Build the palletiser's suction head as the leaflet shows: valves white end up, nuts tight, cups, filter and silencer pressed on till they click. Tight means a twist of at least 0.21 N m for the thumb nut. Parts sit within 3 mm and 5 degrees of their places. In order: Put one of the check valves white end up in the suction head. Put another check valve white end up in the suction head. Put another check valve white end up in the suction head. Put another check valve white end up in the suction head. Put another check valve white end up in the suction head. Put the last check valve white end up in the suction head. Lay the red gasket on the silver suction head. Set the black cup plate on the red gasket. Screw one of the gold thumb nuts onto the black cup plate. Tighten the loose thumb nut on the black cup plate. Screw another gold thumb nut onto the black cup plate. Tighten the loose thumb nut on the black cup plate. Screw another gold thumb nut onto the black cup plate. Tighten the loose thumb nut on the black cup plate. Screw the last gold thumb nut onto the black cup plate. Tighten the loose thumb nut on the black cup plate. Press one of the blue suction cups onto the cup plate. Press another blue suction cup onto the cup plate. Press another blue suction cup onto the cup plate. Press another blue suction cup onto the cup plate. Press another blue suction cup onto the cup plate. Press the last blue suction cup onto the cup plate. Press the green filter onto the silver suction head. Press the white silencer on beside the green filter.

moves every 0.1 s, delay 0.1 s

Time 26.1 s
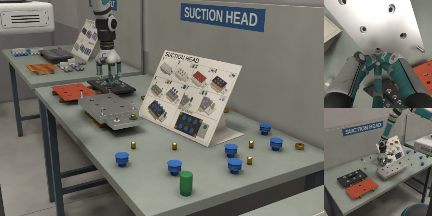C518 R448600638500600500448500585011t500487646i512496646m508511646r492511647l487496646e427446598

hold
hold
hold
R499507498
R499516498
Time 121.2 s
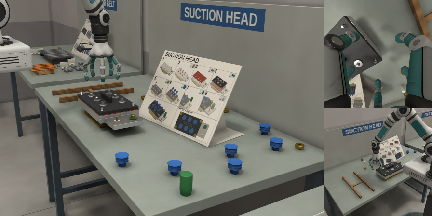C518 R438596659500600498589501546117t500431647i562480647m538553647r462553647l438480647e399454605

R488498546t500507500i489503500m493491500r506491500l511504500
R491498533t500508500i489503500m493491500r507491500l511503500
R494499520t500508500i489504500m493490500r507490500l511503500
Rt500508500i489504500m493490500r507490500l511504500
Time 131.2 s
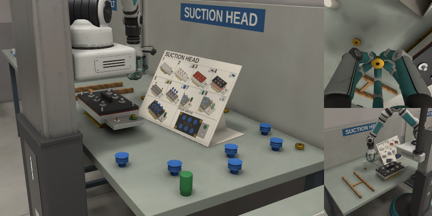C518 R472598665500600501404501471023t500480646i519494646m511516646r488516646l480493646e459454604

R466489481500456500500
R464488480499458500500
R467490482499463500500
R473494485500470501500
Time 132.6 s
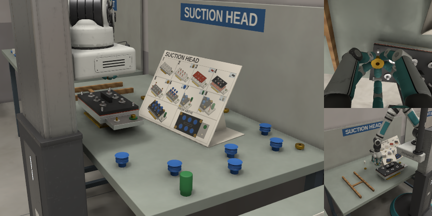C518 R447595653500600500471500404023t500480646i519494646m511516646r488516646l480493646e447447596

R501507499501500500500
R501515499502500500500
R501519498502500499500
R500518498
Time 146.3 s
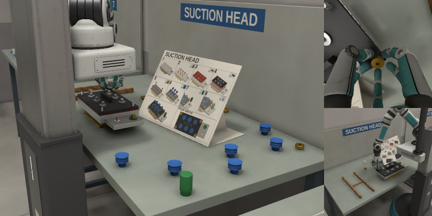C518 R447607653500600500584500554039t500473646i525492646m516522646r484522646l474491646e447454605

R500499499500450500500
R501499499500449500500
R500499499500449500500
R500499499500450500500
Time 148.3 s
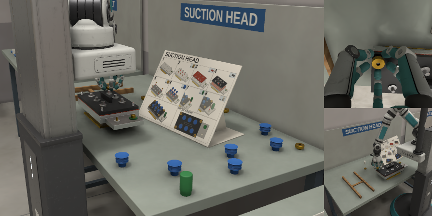C518 R447607653500600500471500404039t500473646i525492646m516522646r484522646l474491646e447454605

hold
hold
R500499499501501500500t500502500i499501500m499499500r501499500l501500500
R500499499501502500500t500504500i496501500m497496500r503497500l504501500
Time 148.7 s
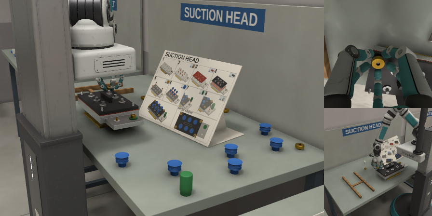C518 R447607653500600500477500403039t500473646i525492646m516522646r484522646l474491646e447454605

R500499499500503500500t500504500
R500499499500503500500t500504500i496501500m497496500r503497500l504501500
R500499499500503500500t500504500i496502500m497496500r502496500l504502500
R500499499500506501500t500504500i496502500m497496500r502496500l504502500
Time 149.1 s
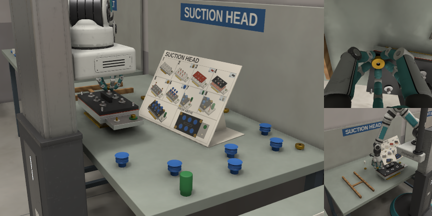C518 R447607653500600500474500404029t500478646i521493646m514518647r487519646l478492646e447454605

R500499499500523501500t500505500i496502500m500500499r503496500l504502500
R500500499500541500500t500501499i498501499m498498498r501499499l501500499
R500500499500548500500t500504498i494502497m494493496r504494497l506501497
R500500499500550500500t500506496i490504494m491489494r506490494l510502495
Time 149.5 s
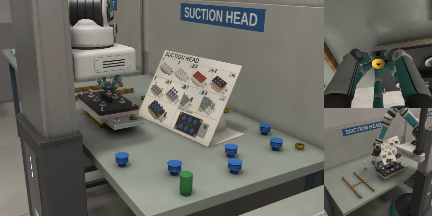C518 R447607653500600500428500430026t500480647i520493647m513517647r488518647l480494646e447454605

R500499499500550500500t500508495i488505493m491489493r507489493l511503494
R500499499500550500500t500508496m491490494
R500499500500551500500m492490494r506490494
R500499500500550500500l510504495
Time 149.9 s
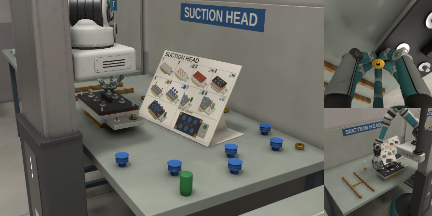C518 R447607653500600500400500490024t500480646i519493646m512516646r489517646l481493646e447454605

R500499499500550500500i489506494
R500499500500550500500
R500499500500550500500
R500499500500550500500
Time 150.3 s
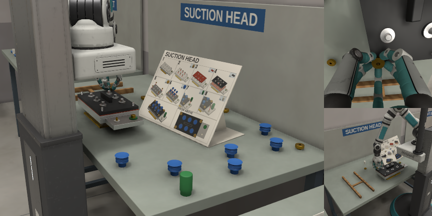C518 R447607653500600500422500562024t500480646i519493646m513516646r489517646l481493646e447454605

R500499500500551500500
R500499500500551500500
R500499500501550500500
R500499500501550500500
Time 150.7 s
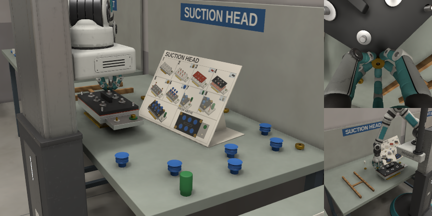C518 R447607653500600500488500599024t500480646i519493646m512516646r488517646l481493646e447454605

R501499500500550500500
R501499500500550500500
R501499500500550500500
R501499500500550500500
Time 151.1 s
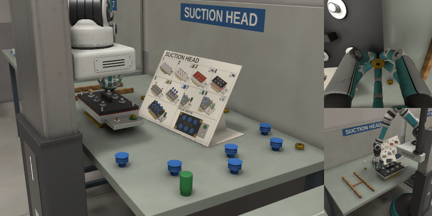C518 R447607653500600500560500580024t500480646i519493646m512516646r488517646l481493646e447454605

R501499500501551500500
R501499500501551500500i489507494r505490495
R501499500500550500500
R501499500500550500500
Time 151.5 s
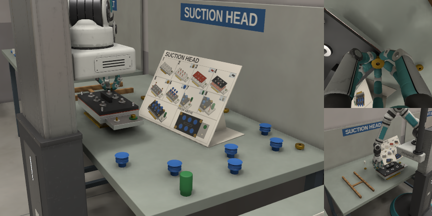C518 R447607653500600500599500515024t500480646i519493646m512516646r488516646l481493646e447454605

R501499499500550500500
R501499499500550500500
R501499499500550500500i490506494m494490495r507490494
R500499499501551500500
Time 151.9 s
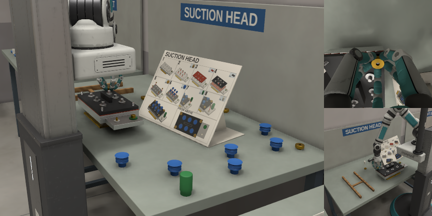C518 R447607653500600500582500442024t500480646i519494646m512516646r487516646l480493646e447454605

R500499499501551500500
R501499499500545500500
R501499499500526500500
R500499499500508500500
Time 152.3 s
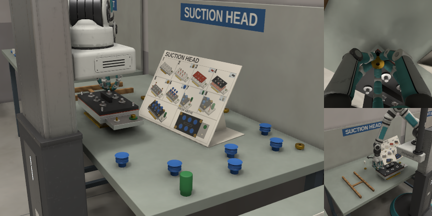C518 R447607653500600500526500403025t500480646i519494646m512516647r488517646l480493646e447454605

hold
R500499499500500500500t500507497i492506495m495491495r505491495l509504495
Rt500505498i493505497m496493497r504492496l507504497
Rt500504498i495503497m497495497r503494497l505503497
R501499499500499500500t500501499i498501499m499498499r501498499l502501499
R501499499500498500500t500500499i500500499m500500499r500500499l500499500
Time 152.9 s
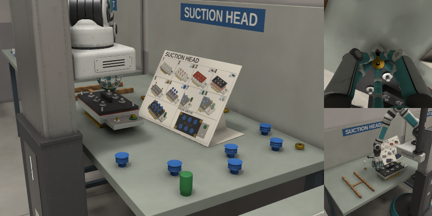C518 R447607653500600500523500403025t500480646i519494646m512517647r488517646l480493646e447454605

R500499499500497500500t500499500m500501500r500501500
R500499499500493500500i501500500m501500500l499500500
R500499499500475500500t500499500i501500500m501500500r500501500
R500499499501458500500t500497500i503499500m502502500r498503500l497499500
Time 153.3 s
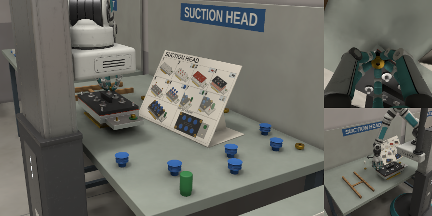C518 R447607653500600500529500404028t500479646i520493646m513518647r487518647l479492647e447454605

R500499499501451500500t500494500i504498500m503504500r497504500l495499500
R500499499500450500500t500495500i504499500l496499500
R500499499500450500500t500498500l498500500
R500500499500449500500
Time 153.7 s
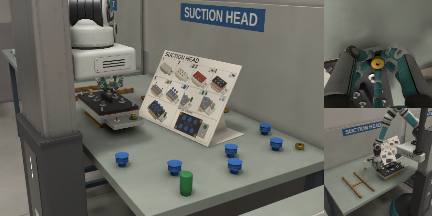C518 R447607653500600500589500454038t500473646i524492646m516521647r484522647l475491646e447454605

R500499499500449500500
R500499499500450500500
R500499499500450500500r501500500
R500499498500450500500
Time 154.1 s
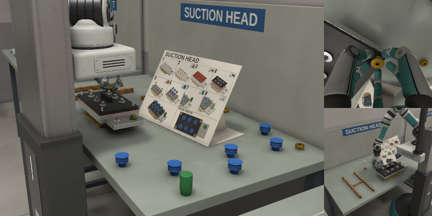C518 R447607653500600500598500520038t500473646i525492646m516522647r484522647l474492646e447454605

R500499499500450500500
R500499499500450500500
R500500499500450500500
R500499499500450500500
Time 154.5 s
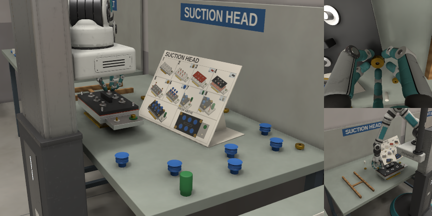C518 R447607653500600500548500588038t500473646i525492646m516522647r484522647l474492646e447454605

R501499499500450500500
R501499499500450500500
R500499499500450500500
R500499499500449500500
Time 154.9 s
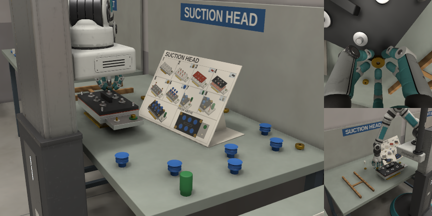C518 R447607653500600500482500598038t500473646i525492646m516522647r484522647l474492646e447454605

R500499499500449500500
R500499499500450500500
R500499499500450500500
R500499499500450500500
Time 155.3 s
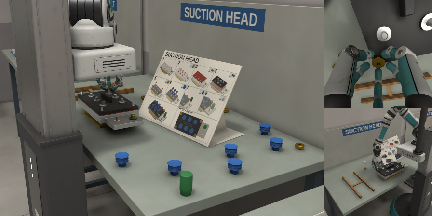C518 R447607653500600500413500550038t500473646i525492646m516522647r484522647l474492646e447454605

R500499498500450500500
R500500498500450500500
R500500499501450500500
R500499499501450500500
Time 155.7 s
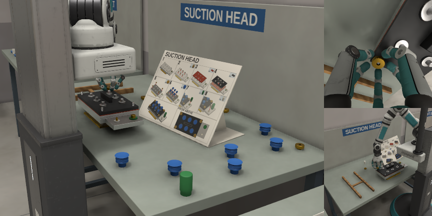C518 R447607653500600500403500475038t500473646i525492646m516522647r484522647l474492646e447454605

R500499499500450500500
R500499499500450500500
R500499499500450500500
R500499499500456500500
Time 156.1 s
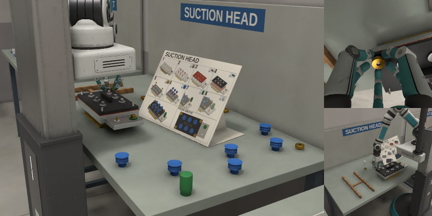C518 R447607653500600500440500420038t500473646i525492646m516522647r484522647l474492646e447454605

R500499499500475500500
hold
hold
Rm499499499r500499500
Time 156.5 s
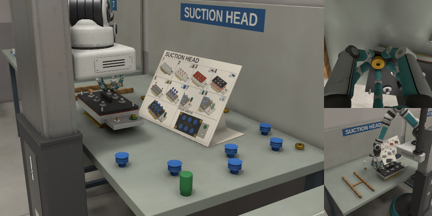C518 R447607653500600500477500403038t500473646i525492646m516522647r484522647l474492646e447454605

R500499499500502500500t500504500i497501500m497496499r502496500l504501500
R500499499500503500500i496501500m497496500r503495500
R500499499500503500500t500504500l505501500
R500499499500503500500t500504500i496501500m497496500r503495500l505502500
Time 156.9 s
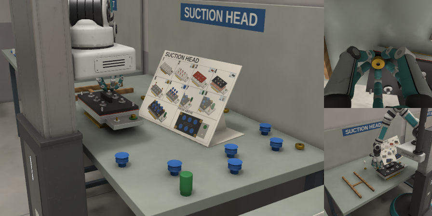C518 R447607653500600500475500403032t500476646i523493646m514519646r486520647l477492647e447454605

R500499499501506500500t500504500i496501500m497496500r501499500l505502500
R500499499501523500500t500504500i496501500m500500499l500500499
R500500499500541500500t500501499i499501499m498498498r502496498l503501498
R500500499500548500500t500504498i495503497m494494496r505491496l508502496
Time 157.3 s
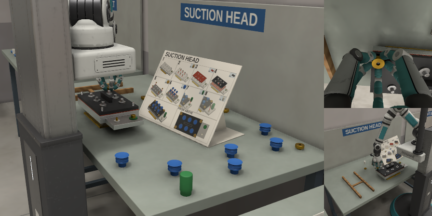C518 R447607653500600500458500409027t500480647i520493647m514517647r487519648l480494647e447454605

R500499499500550500500t500507496i490504494m491490494r507488493l512504494
R500499499500550500500t500508496i489505494m491489494r508487493l512504494
R500499499500550500500r507488493
R500499499500550500500
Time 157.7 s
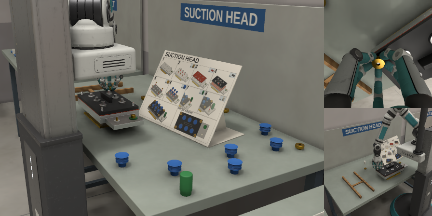C518 R447607653500600500407500463025t500481646i519493646m513517646r489517647l481494646e447454605

R500499499500551500500
R500499499500551500500
R500499500500550500500
R500499500500550500500
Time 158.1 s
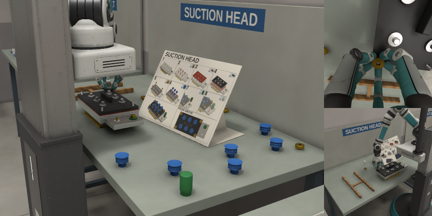C518 R447607653500600500408500538025t500480646i519493646m513516647r489517647l481493646e447454605

R500499500501550500500
R500499500501550500500
R500499500500550500500
R500499500500550500500
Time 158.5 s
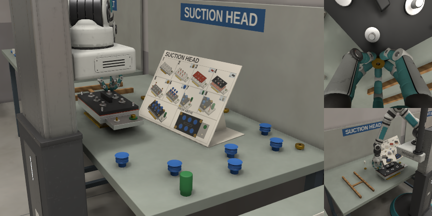C518 R447607653500600500460500592024t500480646i519493646m513516646r489517647l481493646e447454605

R500499500500550500500
R501499500501550500500i489506494m491491494r506488494
R501499500501550500500
R500499500500550500500
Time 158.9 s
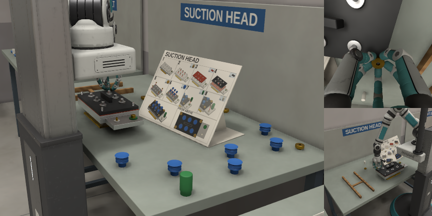C518 R447608653500600500544500590024t500480646i519493646m512516646r488516647l481493646e447454605

R501499500500551500500
R501499500501551500500l511506495
R501499500501550500500
R501499499500550500500
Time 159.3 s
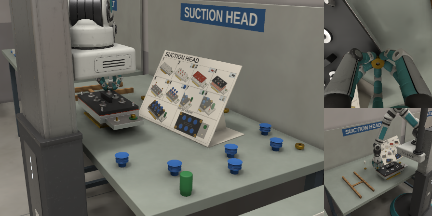C518 R447608653500600500591500542024t500480646i519493646m512516646r488516647l481493646e447454605

R501499499500550500500
R501499499501550500500
R501499499501550500500
R501499499500550500500
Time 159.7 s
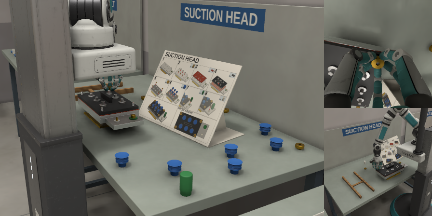C518 R447608653500600500595500468024t500480646i519493646m512516646r488516647l481493647e447454605

R501499499500550500500t500509496m493490495l511507494
R500499499500550500500
R500499499500546500500
R501499499500527500500
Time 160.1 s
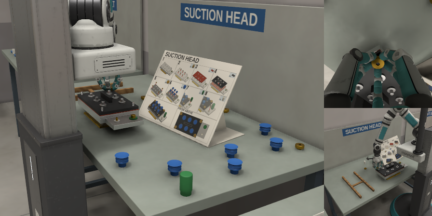C518 R447608653500600500546500411025t500481646i519493646m512517647r488517647l481493647e447454605

hold
R500499499501501500500
hold
hold
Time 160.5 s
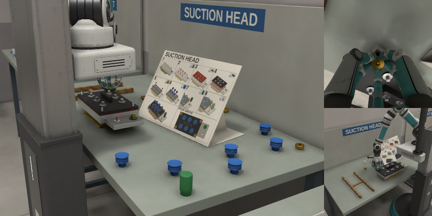C518 R447608653499600500523500403025t500481646i519493646m512517647r488517647l481494647e447454605

R500499499500498499500t500506497i493504496m495493495r505491495l508504496
Rt500502499i498501499m498498499r501497499l502501499
R501499499500498500500t500499500i501500500m501500500r500501500l499500500
R501499499500494500500
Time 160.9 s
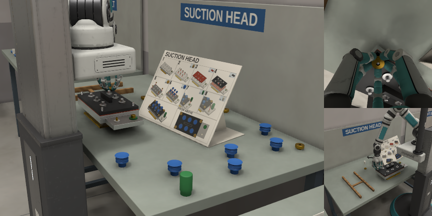C518 R447607653500600500525500403026t500480646i520493646m512517647r487517647l480493647e447454605

R500499499500477500500t500499500i501500500m501500500r500501500l499500500
R500500499500459500500i501499500m501501500
R500500499500451500500t500497500i503499500m502503500r498503500l497500500
R500499499500449500500t500494499i505498500m503505499r497505499l495499499
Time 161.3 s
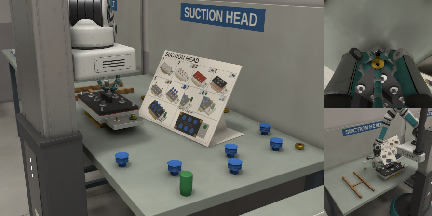C518 R447608653500600500556500417029t500478647i520493646m513518647r486519648l478492647e447454606

R500499498500449500500t500495500m502503500r497504499
R500499498500450500500r499502499
R500499499500450501500m500501500l499500501
R500499499500450501500r500499500l500500501
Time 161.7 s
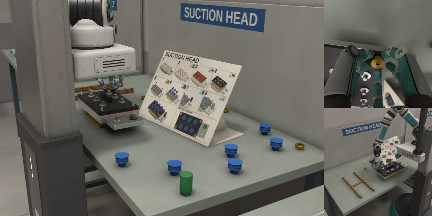C518 R447608653500600500598500480038t500473646i525491646m516522647r484523647l474492646e447454605

R501499499500450500500l501500500
R500499499501450500500
R500499499501450500500
R500499499500449500500
